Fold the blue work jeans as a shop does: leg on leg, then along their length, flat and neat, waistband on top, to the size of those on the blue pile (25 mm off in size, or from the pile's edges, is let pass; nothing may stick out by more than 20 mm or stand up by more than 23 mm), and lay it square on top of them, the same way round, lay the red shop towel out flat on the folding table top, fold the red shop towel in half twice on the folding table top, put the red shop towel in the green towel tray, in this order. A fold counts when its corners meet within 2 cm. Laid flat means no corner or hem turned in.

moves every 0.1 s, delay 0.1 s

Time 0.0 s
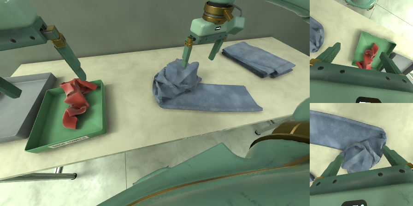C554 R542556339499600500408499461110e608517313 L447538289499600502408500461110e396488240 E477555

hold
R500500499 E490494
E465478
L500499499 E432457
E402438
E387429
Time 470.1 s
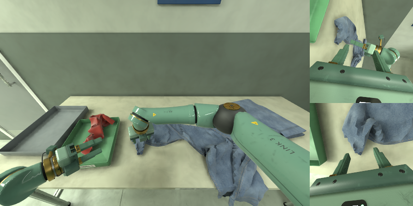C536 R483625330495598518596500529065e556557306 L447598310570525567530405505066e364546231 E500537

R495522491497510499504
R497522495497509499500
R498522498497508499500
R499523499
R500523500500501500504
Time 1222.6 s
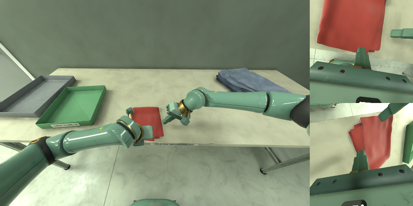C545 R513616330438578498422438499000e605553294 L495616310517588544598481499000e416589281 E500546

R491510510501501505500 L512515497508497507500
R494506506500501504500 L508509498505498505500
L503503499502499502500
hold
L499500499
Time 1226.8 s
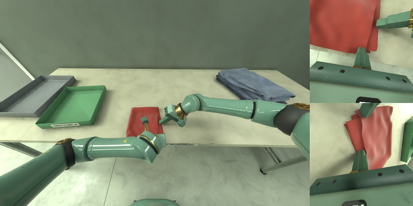C545 R510622333432574499426432499000e603559294 L504622310509584553599489500000e427593282 E500546

R503489499 L496488495
R504490498 L492489497
R504491496e505491499 L489491497
R505491496 L486492497
R505491494 L482495497
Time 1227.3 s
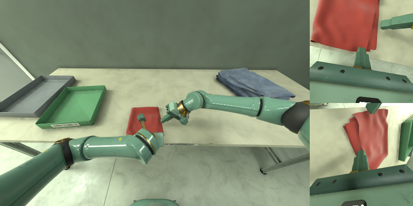C545 R512617333432574499426432499000e605555293 L500616309509584553599489500000e423592282 E500546

R505492494 L481496498
R503495496 L488497498
hold
hold
hold
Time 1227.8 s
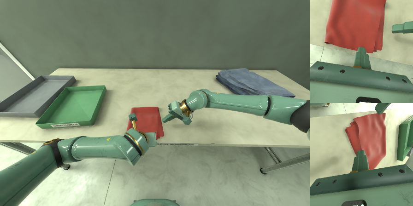C545 R514614331433574499426433499000e607553292 L494615308509584553599489500000e418591281 E500546

R500499496 L496498501502496495514
R500498493 L494497501503492490508
R500499491 L493496500503490488500
R500500491 L493497499504490489500
R499500491 L493497499504490488504
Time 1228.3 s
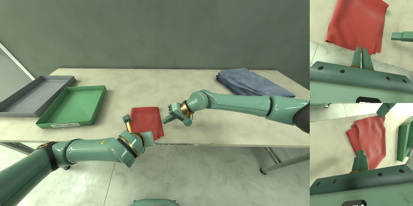C545 R514614328433574499426433499000e609553291 L492613308514581557596476511006e413593276 E500546

R498500492 L493497499504490488506
R497500492 L492497499504490488500
R498500492 L493498499503490488503
R498500492 L493498499503490488500
R499500492 L493499500504490489503
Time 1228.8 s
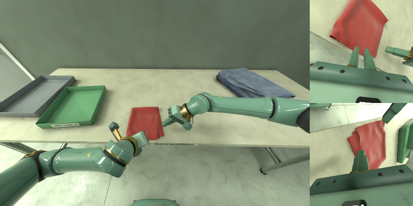C545 R513614324433574499426433499000e610553291 L488612308520573566585454525015e406594269 E500546

R499500492 L492499499504490489500
R499499492 L491498499504490488504
R498500492500500499500 L491498500504490488500
R498501492500500498500 L491498500504490488504
R498501493500500498500 L491499499504490488500
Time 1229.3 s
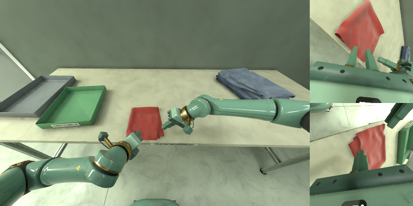C545 R512615320433574499426433499000e610552290 L483611309521563575567435536026e400595262 E500546

R498501493500500498500 L492500498503490488504
R498501492500500497500 L492501498503490488500
R497502492 L491502498504490488503
R497503492500500498500 L490503498504490488500
R497503493500500497500 L490504497504490488504
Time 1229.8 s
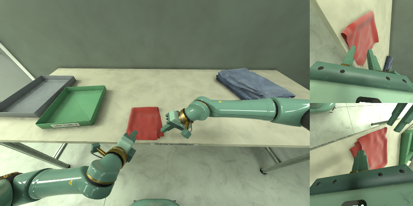C545 R511616316436577499423436499000e609551291 L478611308520553582543420542033e396596253 E500546

R497502494500500497500 L490504497504490488500
R497502493500500498500 L489504498504490488504
R497502493500500498500 L488504498504490488500
R497502493500500498500 L489504496503491489504
R496502493500500497500 L489505496503490489500e496501488
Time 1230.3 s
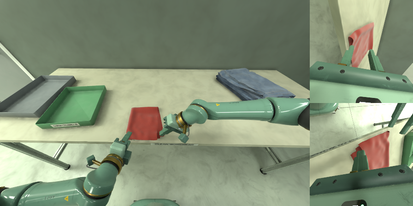C545 R509617313440580500420440499000e607551293 L472613307515543589516410541045e392597244 E500546

R496503493 L490505496504491489500
L494503497503494493500
hold
hold
R500500500500500499500
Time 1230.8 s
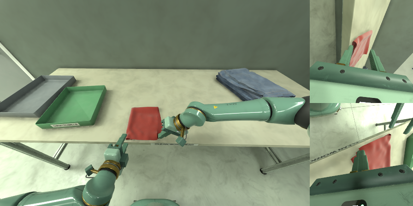C545 R508618311442581499419442499000e606551294 L468614306510538592501408538045e392597241 E500546

hold
hold
R499502500 L501501502500500499500
R497504501 L501502504
R497505501 L501503505
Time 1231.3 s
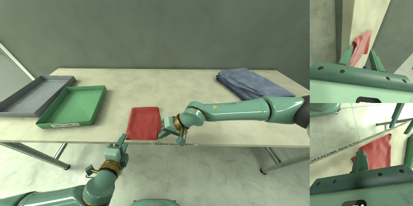C545 R508619311442582499418442499000e605551294 L468614306510538592500408538045e392597242 E500546

R497505500 L501502505499500500500
R498505500 L500502505
R498505500 L500502504
R499505499 L500501504
R501505499 L501500504
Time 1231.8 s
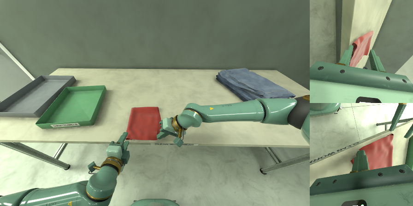C545 R506622311442582499418442499000e604553295 L469616309510539592500408539045e393597243 E500546

R501503499
hold
L500500500
hold
R500500500
L500500501
R501501501 L500499503
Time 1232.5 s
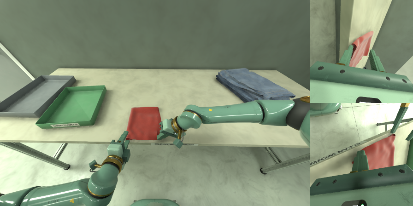C545 R506623311442582499418442499000e604554295 L469616310510539592500408539045e393597244 E500546

R501502501 L501499503
R500502500 L501500503
L500500503
R500502499 L500500503
L500500504
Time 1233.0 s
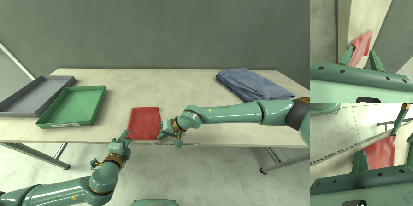C545 R507624311442582499418442499000e604554295 L469616312510539592500408539045e393597245 E500546

R500503499 L500499504
Re499499501
hold
hold
L501499500
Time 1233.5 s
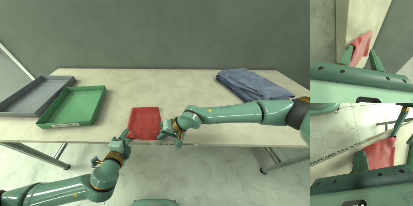C545 R507624312442581500419442499000e604554295 L469616313510539592500408539045e393597245 E500546

L502499500
L502498500
L501498500
hold
hold
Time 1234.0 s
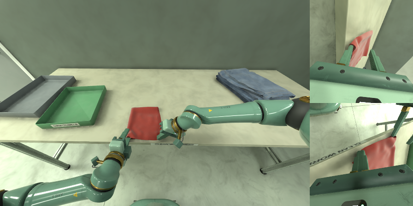C545 R507624312442581500419442499000e603554295 L470615313510539592500408539045e394598245 E500546

hold
L500498495500501499500
L502495491501501499500
L507493493
L512491498
R500503499499500500500 L515493501
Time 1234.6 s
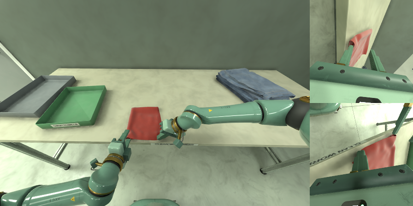C545 R507624312442581500419442499000e604554295 L472613311512538592500408538045e396599245 E500546

L516495502e517511508
L517498502
L518499503
L519500504
L519501505
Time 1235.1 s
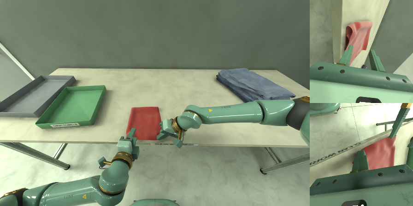C545 R507623311442581500419442499000e604553295 L481611312511538592500408538045e406605248 E500546

L518501506
L517500505
L516500504
L513500503
L508504503e507500505
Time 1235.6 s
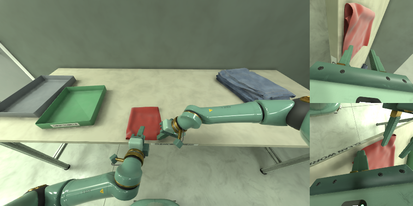C545 R507623311442581500419442499000e604554295 L490612315511538592500408538045e415609250 E500546

L505508502
L502506501
hold
hold
L500500500
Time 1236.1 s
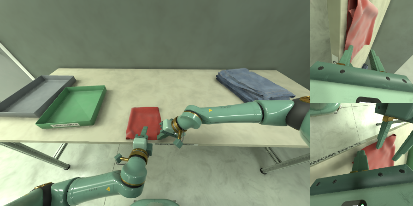C545 R507624311442581500419442499000e604554295 L492614316512538592500408538045e416609251 E500546

hold
L500501501
L499502501
L499502502
L500502502
hold
L500501501
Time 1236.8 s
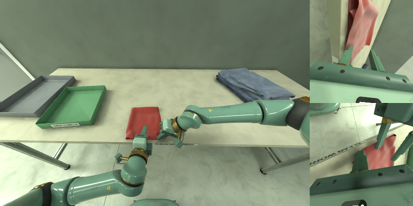C545 R507624312442581500419442499000e604554295 L492615317512538592500408538045e416608252 E500546

hold
L500501500
hold
L498500499
L497500499
L496501499
L496501499
